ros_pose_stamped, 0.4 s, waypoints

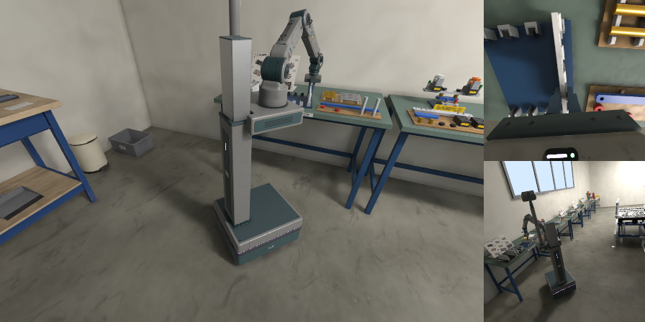R 587 298 87, 0 0 -100, 76 -65 0, 12. Base. Camera -560 -919 569, 36 74 -57, 90 -44 0
pose: {position: {x: 0.5868, y: 0.2977, z: 0.0869}, orientation: {x: 0.908, y: 0.419, z: 0.000, w: 0.000}}
gripper: {position: 0.0115}
base: {forward: 0.0000, left: 0.0000, turn_left: 0.000}

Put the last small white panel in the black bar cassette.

pose: {position: {x: 0.5862, y: 0.2978, z: 0.1108}, orientation: {x: 0.908, y: 0.419, z: 0.000, w: 0.000}}
gripper: {position: 0.0000}
base: {forward: -0.0001, left: 0.0000, turn_left: 0.000}
